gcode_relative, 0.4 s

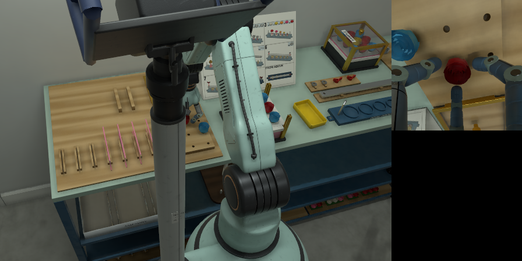R 463 -4 59, 0 0 -100, 72 69 0, 48, tips 0 -32 147, 28 16 146, -28 16 147. Base. Camera -389 317 1030, 60 -26 -75, -32 -94 7

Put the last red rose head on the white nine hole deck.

G91 G1 X-0.1 Y0.9 Z-10.4 A0.0 B0.0 C0.0 S47.9
